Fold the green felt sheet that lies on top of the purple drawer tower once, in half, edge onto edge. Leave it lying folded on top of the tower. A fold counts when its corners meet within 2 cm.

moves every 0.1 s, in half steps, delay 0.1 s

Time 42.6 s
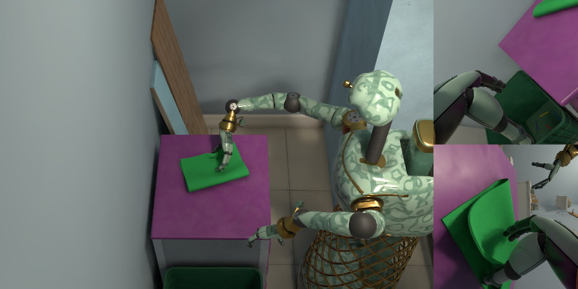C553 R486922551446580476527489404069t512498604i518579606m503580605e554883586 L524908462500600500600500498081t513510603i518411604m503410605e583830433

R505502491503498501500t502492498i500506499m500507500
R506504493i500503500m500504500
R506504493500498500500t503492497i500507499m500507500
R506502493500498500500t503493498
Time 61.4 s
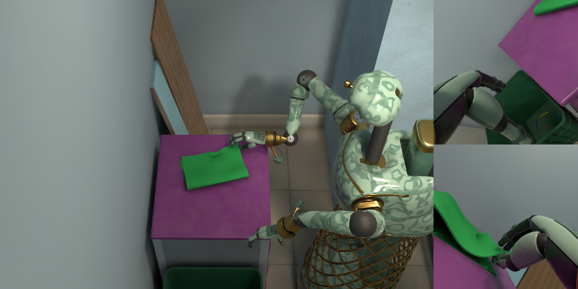C553 R502918565426567505433426505013t513527605i517553605m503552605e566869599 L524908462500600500600500498081t513510603i518411604m503410605e583830434

R501488502470500499500t500505500i500496500m500495500
R503488503465500499500t500505500i500495500m500494500
R503488501463500500500t500505500i500495500m500494500
R502488499461500501500t500505500i500495500m500494500
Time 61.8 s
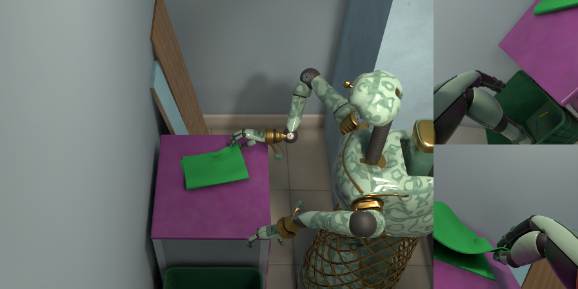C553 R502916565426567490433429522001t513533605i518547605m503546606e571869602 L524908462500600500600500498081t513510603i518411604m503410605e583830434

R504488498463500500500t500506500i500495500m500494500
R504490498462500498500t500507499i500494499m500494499
R503490497463502500500i500493498
R503490497463502500500t500510497m501494497
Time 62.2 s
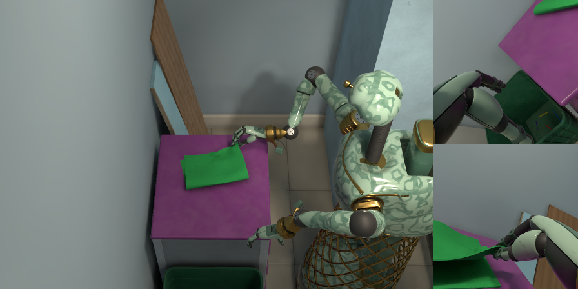C553 R502914564427562471433439542000t514534606i518545606m503542607e575871605 L524908462500600500600500498081t513510603i518411604m503410605e583830434

R503492497463502500500t500516495i499489496m501493497
R503492497463502500500t501522492i498486494m501492496
R505492496463502500500i498485494m501493496
R505494496463502500500t502520492
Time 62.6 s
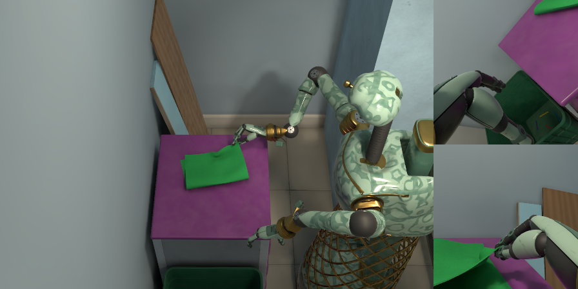C553 R502911563426551456433454559000t513538605i518544606m503536604e578873606 L524908462500600500600500498081t513510603i518411604m503410605e583830434

R505494496464504502500
R503494497464504502500
R503496497463504500500
R503498497464504502500
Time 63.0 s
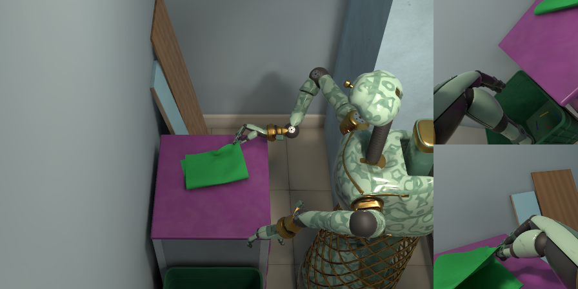C553 R503910562425537445435473571000t512538605i515545606m504536604e578875607 L524908462500600500600500498081t513510603i518411604m503410605e583830434

R505500496464502502500
R503500497462502503500
R503498497467504503500
R503498497479502502500
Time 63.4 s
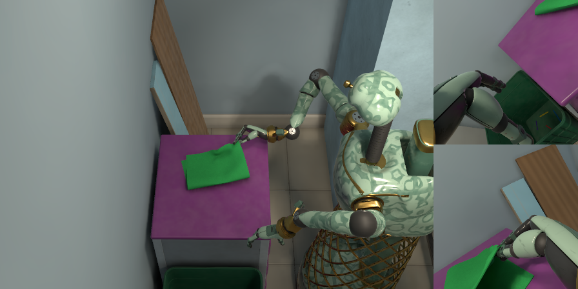C553 R503909561423519439437493578000t512538605i515545606m504536604e578877607 L524908462500600500600500498081t513510603i518411604m503410605e583830434

hold
hold
hold
R502500499
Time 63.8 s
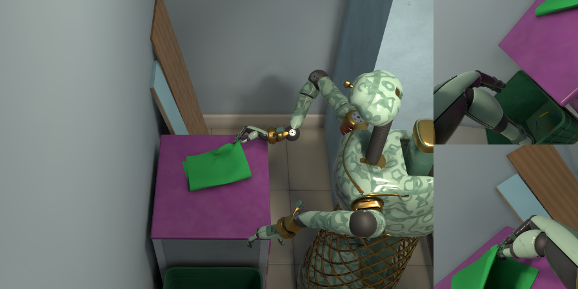C553 R503909561422515439438498578000t512538605i515545606m504536604e578877607 L524908462500600500600500498081t513510603i518411604m503410605e583830434

hold
hold
R502498499516500498500
R502498499533498495500
R501500502538496497500
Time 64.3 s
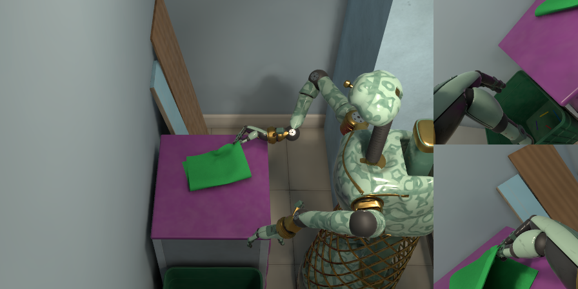C553 R503909561423521440437492577000t512538605i515545606m504536604e578876607 L524908462500600500600500498081t513510603i518411604m503410605e583830434

R501500502539496499500
R501500502538498497500e500496500
R501500502536498498500
R501504502537496500500
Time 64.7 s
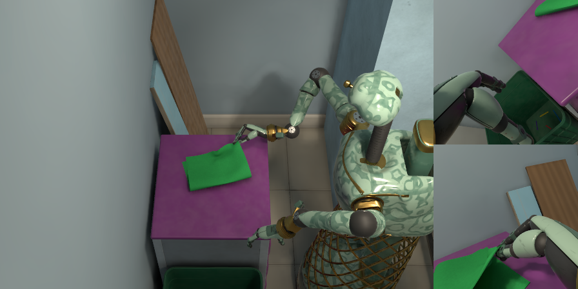C553 R503910562425539447435471570000t512538605i515545606m504536604e579874607 L524908462500600499600500498081t513510603i518411604m503410605e583830434

R503504501537496500500
R502502504537496500500
R502504504537496500500
R501506502537498500500
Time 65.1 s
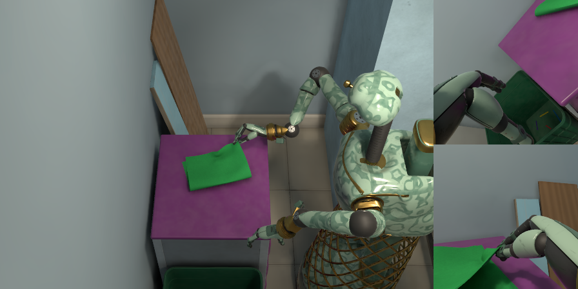C553 R503911563426553458433452557000t512538605i515545606m504536604e578873607 L524908462500600500600500498081t513510603i518411604m503410605e583830434

R501506502537498500500
R503508501537498500500
R503508501538498502500
R502508499538498502500
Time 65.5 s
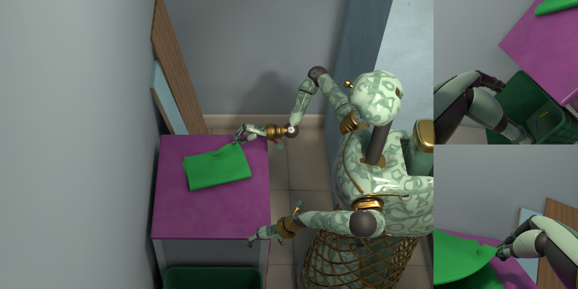C553 R503914565427563474432438540000t512538605i515545606m504536604e575871605 L524908462500600500600500498081t513510603i518411604m503410605e583830434

R502508499537500500500
R502510499537500500500t502511496i502490496m500503500
R502510499539498501500t501496499i502501499m499512502
R501510497538498502500t501488499i502510499m499521503
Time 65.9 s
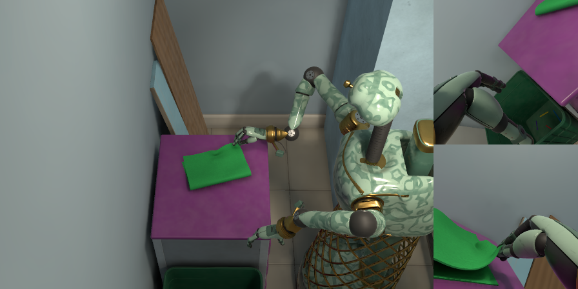C553 R503916565427567492433429520000t512537605i516545606m504537604e571869602 L524908462500600499600500498081t513510603i518411604m503410605e583830434

R501510497535500501500t501484499i501515500m499518502
R501506497522500500500t501485499i502517499m501516500
Rt500492500i501508499m501506499
Rt500498500i500500499m501502500
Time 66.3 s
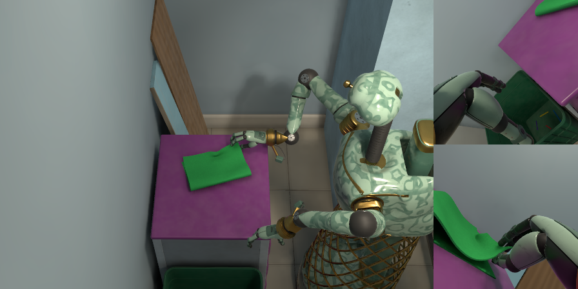C553 R503918565426567506433426504023t513522604i518559606m503557605e567868599 L524908462500600500600500498081t513510603i518411604m503410605e583830434

Rm500499500
Rm500498500
hold
R504500498500498500500t500499500i500501500m500501500
R507500497500488500500m500501500
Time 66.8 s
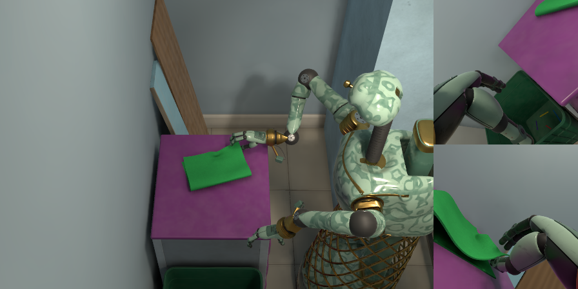C553 R503918565426567505433426504022t513522604i518557605m504557605e568868600 L524908462500600500600500498081t513510603i518411604m503410605e583830434

R512500493498476501500
R511500489499468503500e530504520
R509500485501470502500t500504500i500497500m500496500e527502519
R509500490500482500500m500495500
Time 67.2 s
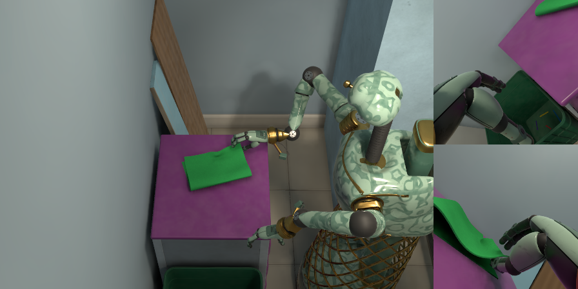C553 R504918563426567491434425492024t513521604i518558605m504558605e574869604 L524908462500600500600500498081t513510603i518411604m503410605e583830434

R507500495t500504500i500496500m500495500
R507498495t500504500i500496500m500495500
R509498494i500496500m500495500
R507500497t500503500i500496500m500495500
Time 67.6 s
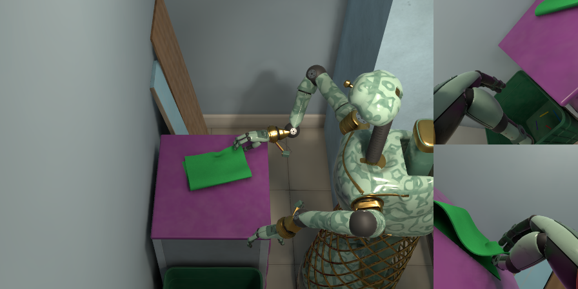C553 R506918562427567487434425489014t513526604i518553605m504551605e575869605 L524908462500600500600500498081t513510603i518411604m503410605e583830434

R507500497t499504500i500496500m500495500
Ri500496500m500495500
Rt500504500i500496500m500495500
Rt500504500i500496500m500495500
